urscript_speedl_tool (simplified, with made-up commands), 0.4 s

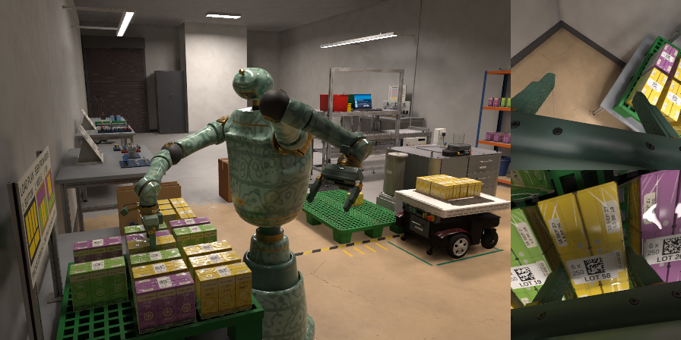R -379 567 1292, 1 100 0, -39 0 92, 75. L 206 324 1030, -51 66 -55, -73 0 68, 110. Base. Camera 838, 0 22 98, 100 0 0

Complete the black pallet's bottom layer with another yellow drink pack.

right: speedl(in_tool([-0.003, 0.004, -0.241, -0.01, 0.00, 0.00]), a=5)
right: rq_move(110)
left: speedl(in_tool([0.000, 0.000, 0.000, 0.00, 0.00, 0.00]), a=5)
left: rq_move(0)
set_base([0.000, 0.000, 0.000])
